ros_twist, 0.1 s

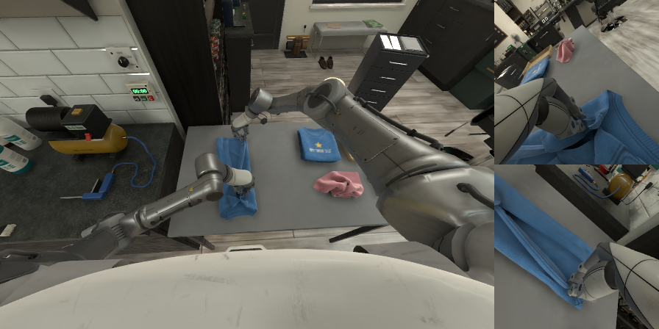R 702 -9 28, 1 -11 -99, -10 99 -11, 0, tips 17 41 136, 25 53 135, 6 53 136, -12 53 131. L 402 -5 38, 0 0 -100, -17 98 0, 0, tips 17 -41 135, 25 -56 136, 7 -55 137, -11 -53 132. Base. Camera 126 -3 680, 54 -3 -84, -5 -100 0

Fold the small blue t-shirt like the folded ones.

right_twist: {linear: {x: 0.001, y: 0.012, z: 0.000}, angular: {x: 0.00, y: 0.00, z: 0.00}}
right_gripper: {position: 0.025}
right_thumb: {thumb_x: -0.010, thumb_y: -0.109, thumb_z: 0.013}
right_index: {index_x: 0.006, index_y: 0.088, index_z: 0.006}
right_middle: {middle_x: -0.003, middle_y: 0.076, middle_z: 0.002}
right_ring: {ring_x: 0.000, ring_y: 0.081, ring_z: 0.004}
left_twist: {linear: {x: 0.001, y: 0.016, z: 0.001}, angular: {x: 0.00, y: 0.00, z: 0.00}}
left_gripper: {position: 0.024}
left_thumb: {thumb_x: -0.014, thumb_y: 0.105, thumb_z: 0.007}
left_index: {index_x: 0.003, index_y: -0.085, index_z: 0.001}
left_middle: {middle_x: -0.002, middle_y: -0.071, middle_z: 0.003}
left_ring: {ring_x: 0.000, ring_y: -0.092, ring_z: 0.007}
cmd_vel: {linear: {x: 0.000, y: 0.000}, angular: {z: 0.00}}
